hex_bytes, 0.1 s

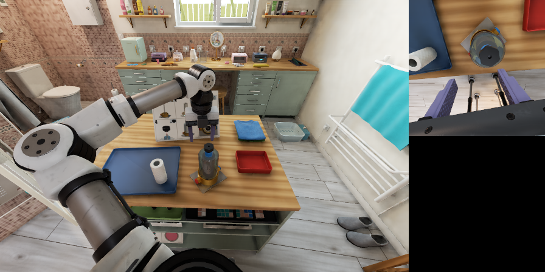R -10 374 437, 0 100 -1, 100 0 10, 68. Base. Head -6 40. Camera 657, 0 64 77, 100 0 0

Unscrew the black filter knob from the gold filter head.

82384A87A800800800708800800800800800
